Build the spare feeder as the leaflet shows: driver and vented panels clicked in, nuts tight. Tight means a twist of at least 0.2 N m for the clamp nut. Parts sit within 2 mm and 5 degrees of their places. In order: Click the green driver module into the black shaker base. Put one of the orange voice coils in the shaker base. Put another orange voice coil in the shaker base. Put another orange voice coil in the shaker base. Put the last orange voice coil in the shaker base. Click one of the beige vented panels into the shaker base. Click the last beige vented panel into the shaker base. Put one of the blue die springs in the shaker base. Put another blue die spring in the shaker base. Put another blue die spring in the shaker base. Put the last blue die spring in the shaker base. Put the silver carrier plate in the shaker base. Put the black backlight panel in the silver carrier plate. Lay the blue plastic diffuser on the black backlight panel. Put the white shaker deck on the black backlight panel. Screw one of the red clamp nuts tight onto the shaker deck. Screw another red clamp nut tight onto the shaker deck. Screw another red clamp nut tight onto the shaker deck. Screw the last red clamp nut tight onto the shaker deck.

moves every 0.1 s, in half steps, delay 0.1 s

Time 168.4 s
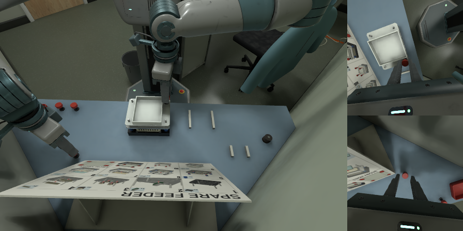C556 R419630306500600500414500551039e363551369 L495618350500600500518500598024e578544367

L502500501500586500500e497506498
L502500501500624500500
L502500501500640500500
L502498501500646500500
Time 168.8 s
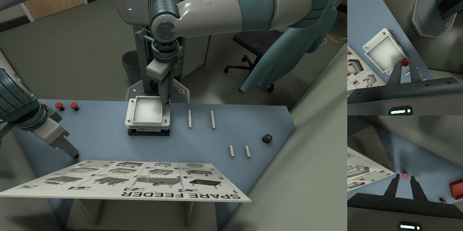C556 R419630306500600500414500551039e363551369 L495618350500600501555500583024e578544367

L502498501500648500500
L502498501500648500500e501514498
L502498501500648500500
L500498500500648500500
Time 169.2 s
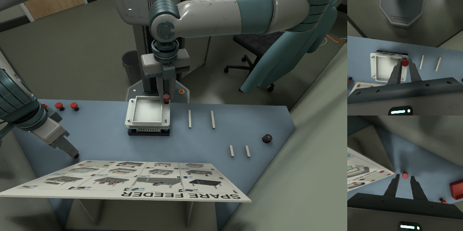C556 R419630305500600500414500551039e363551369 L495618350500600500599500516024e578547367

L500498500500648500500e497508498
L500498500500648500500
L500498500500648500500
L500498500500648500500
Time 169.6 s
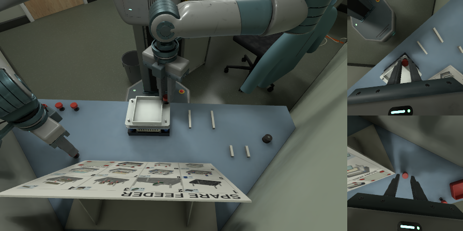C556 R419630306500600500414500551039e363551369 L495618350500600500578500437024e578548367

L500498500500648500500
L500498500500648500500e503510499
L499498502500650500500
L499498502500650500500
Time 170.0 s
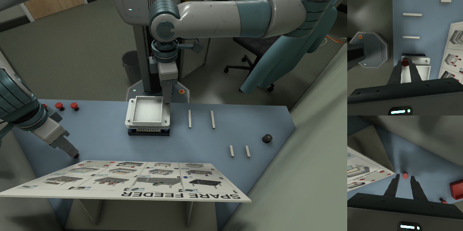C556 R419630305500600500414500551039e363551369 L495618350500600500506500400024e578550367

L499498502500648500500
L499498502500648500500e498506499
L499498502500648500500
L501498503500648500500
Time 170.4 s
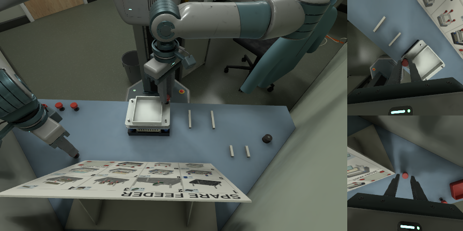C556 R419630305500600500414500551039e363551369 L495618350500600500430500428024e579551367

L501498503500648500500
L501498503500648500500
L501498503500650500500e498508499
L501498503500650500500
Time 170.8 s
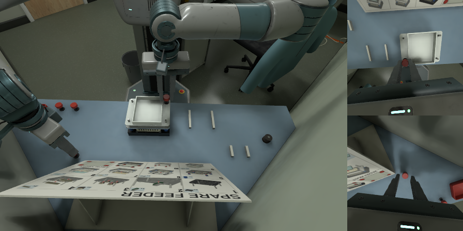C556 R419630305500600500414500551039e363551369 L495618350500600500400500504024e579553367

L501498503500648500500
L501498503500648500500
L501498503500640500500
L501498503500602500500
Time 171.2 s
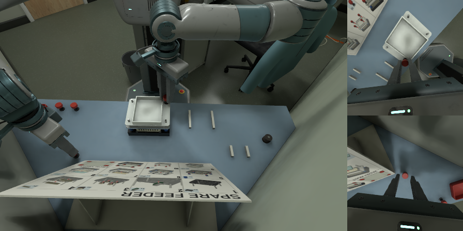C556 R419630305500600500414500551039e363551369 L495618350499600500436500577024e579554367

L501498503500558500500
hold
hold
hold
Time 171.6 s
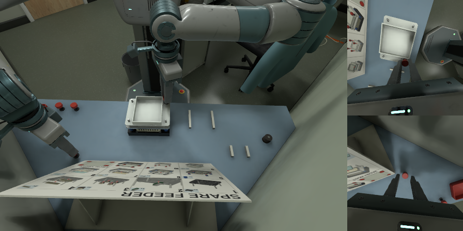C556 R419630305500600500414500551039e363551369 L495618350499600500465500594024e579555366

hold
L502498501500492500510
L502498501500478500509e494494498
L502498501500442500500
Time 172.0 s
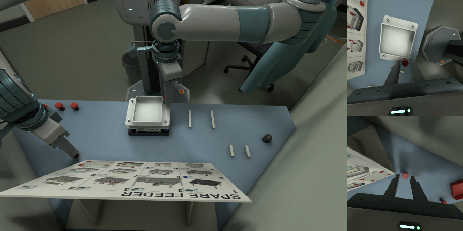C556 R419630305500600500414500551039e363551369 L495618350500600500464500593033e579555366

L499498502500404500500
L499498502500378500500
L499498502500366500500e500492500
L501498503500360500500
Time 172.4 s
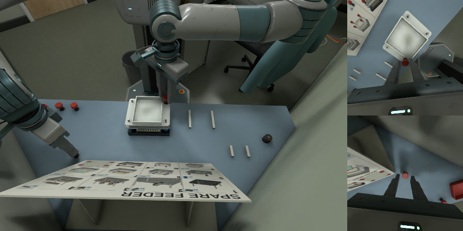C556 R419630305500600500414500551039e363551369 L495618350500600500422500563033e579554366

L501498503500358500500
L501498503500358500500
L501498503500360500500
L501498503500360500500e500494500
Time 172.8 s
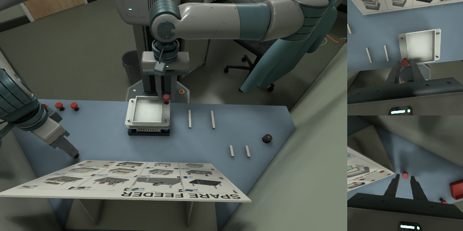C556 R419630305500600500414500551039e363551369 L495618350500600500401500489033e579553367

L501498503500360500500
L501498503500358500500
L499498502500358500500
L499498502500358500500e500490500
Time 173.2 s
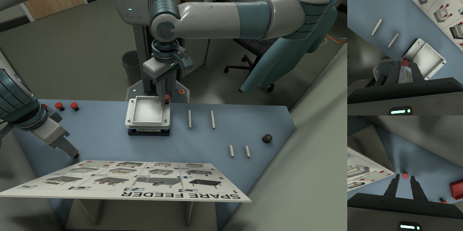C556 R419630305500600500414500551039e363551369 L495618350500600500438500422033e578552367

L499498502499358502500
L502498501499358502500
L502498501500358500500
L502498501500360500500
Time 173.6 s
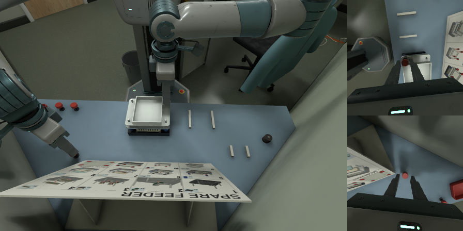C556 R419630305500600500414500551039e363551369 L495618350500600500513500401033e578550367

L501498503500360500500e496488499
L501498503500360500500
L501498503500358500500
L501498503500358500500
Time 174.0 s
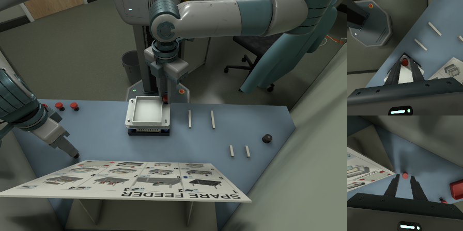C556 R419630305500600500414500551039e363551369 L495618350500600500580500439033e578548367

L501498503500366500467
L499498502498404499500
L502498501498456499500
L502498501500526500500
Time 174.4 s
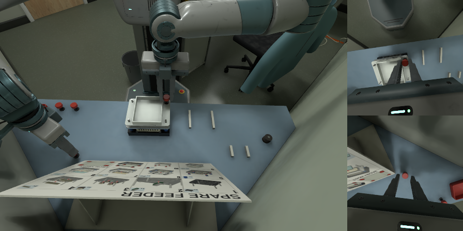C556 R419630305500600500414500551039e363551369 L495618350500600500600500502024e578547367

L502498501500584500500e498504499
L502498501500620500500
L501498503500636500500
L501498503500640500500
